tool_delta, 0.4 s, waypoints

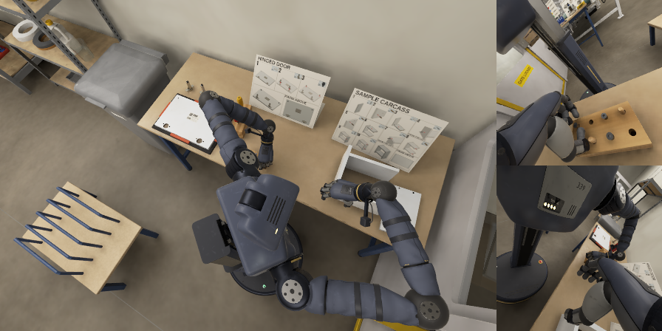R 225 976 264, 0 100 0, -91 0 42, 68, tips 15 5 124, 21 88 125, 4 88 125, -13 88 122, -28 90 109. L -61 1239 553, -1 100 -5, 20 5 98, 10, tips 18 -29 106, 18 -65 108, 6 -44 73, -10 -40 66, -21 -39 59. Base. Camera 1282, -10 91 40, 99 11 0

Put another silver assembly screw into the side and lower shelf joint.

R500500500499499501501t500500500i500501500m500500500r500500500l500500500 L498500499499500500501t500500500i500500500m500500500r500500500l501500500 B500500500
